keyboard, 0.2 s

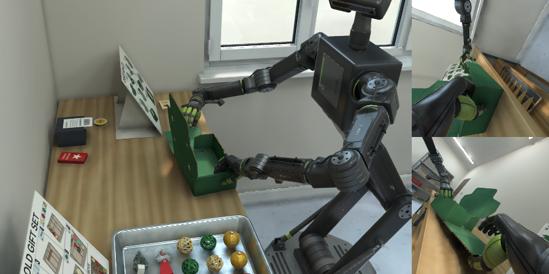R -41 936 1663, -18 65 -74, -16 -76 -63, 63, tips 15 8 124, 21 85 125, 4 86 125, -13 86 122, -28 88 110. L 85 942 1311, -56 82 12, 7 20 -98, 3, tips 15 -40 125, 22 -59 126, 3 -57 126, -12 -56 122, -28 -55 109. Base. Camera 1791, 1 51 86, 100 -2 0

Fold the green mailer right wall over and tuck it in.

R> s1 L> x3 index 1 -2 1 little 0 2 0
